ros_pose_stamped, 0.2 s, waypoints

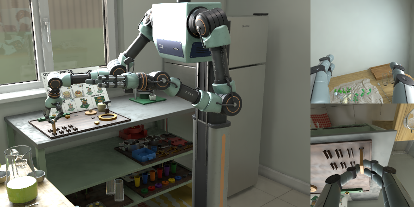R 576 -455 91, 5 -30 -95, 99 17 0, 2, tips 0 -11 145, 12 8 146, -12 9 146. L 549 250 418, 100 -2 8, -1 -98 -18, 126, tips 0 75 145, 12 -74 147, -12 -74 147. Base. Camera 893 1376 650, -43 -86 -26, -89 45 -1
right_pose: {position: {x: 0.5760, y: -0.4550, z: 0.0912}, orientation: {x: 0.638, y: 0.754, z: -0.101, w: 0.120}}
right_gripper: {position: 0.0022}
right_thumb: {thumb_x: 0.0000, thumb_y: -0.0107, thumb_z: 0.1451}
right_index: {index_x: 0.0115, index_y: 0.0084, index_z: 0.1464}
right_middle: {middle_x: -0.0115, middle_y: 0.0088, middle_z: 0.1463}
left_pose: {position: {x: 0.5486, y: 0.2502, z: 0.4184}, orientation: {x: -0.673, y: 0.068, z: -0.734, w: 0.056}}
left_gripper: {position: 0.1261}
left_thumb: {thumb_x: 0.0000, thumb_y: 0.0751, thumb_z: 0.1454}
left_index: {index_x: 0.0115, index_y: -0.0741, index_z: 0.1465}
left_middle: {middle_x: -0.0115, middle_y: -0.0741, middle_z: 0.1465}
base: {forward: 0.0000, left: 0.0000, turn_left: 0.000}

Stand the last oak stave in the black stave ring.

right_pose: {position: {x: 0.5719, y: -0.4596, z: 0.1159}, orientation: {x: 0.645, y: 0.748, z: -0.102, w: 0.118}}
right_gripper: {position: 0.0000}
right_thumb: {thumb_x: 0.0000, thumb_y: 0.0099, thumb_z: 0.1340}
right_index: {index_x: 0.0115, index_y: -0.0080, index_z: 0.1385}
right_middle: {middle_x: -0.0115, middle_y: -0.0073, middle_z: 0.1388}
left_pose: {position: {x: 0.5484, y: 0.2503, z: 0.4184}, orientation: {x: -0.673, y: 0.068, z: -0.734, w: 0.056}}
base: {forward: 0.0000, left: -0.0001, turn_left: 0.000}
